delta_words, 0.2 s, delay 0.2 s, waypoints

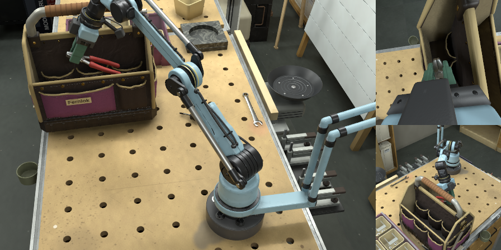R -328 769 1117, -47 88 -4, -19 -5 98, 24. Camera 1030, 1 68 73, 100 -1 0

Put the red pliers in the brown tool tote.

R down 5 away 1 tipaway 0 close 24
